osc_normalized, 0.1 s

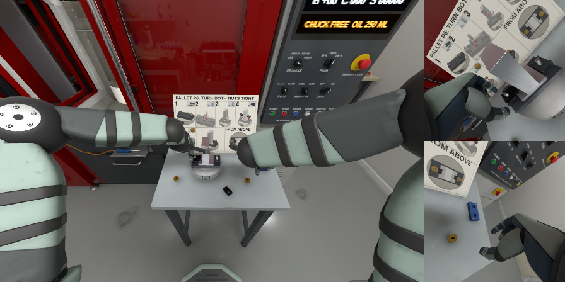R 445 -187 1042, -1 -1 -100, 61 -79 0, 22, tips 12 15 105, 13 64 106, 5 37 62, -8 33 56. L 542 85 1012, -1 -1 -100, -100 1 1, 26, tips 13 -13 104, 12 -66 106, 5 -37 62, -8 -34 55. Base. Head 0 43. Camera 137 -2 1479, 72 0 -69, 0 -100 0

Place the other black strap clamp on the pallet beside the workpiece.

[-0.017, 0.102, -0.035, 0.000, 0.000, 0.000, 0.45, 0.000, 0.000, 0.000, 0.000, 0.000, 0.000, 0.000, 0.000, 0.000, 0.000, 0.000, 0.000, -0.063, 0.108, 0.002, 0.000, 0.000, 0.000, 0.36, 0.000, 0.000, 0.000, 0.000, 0.000, 0.000, 0.000, 0.000, 0.000, 0.000, 0.000, 0.000, 0.000, 0.000, 0.000, 0.000, 0.000]
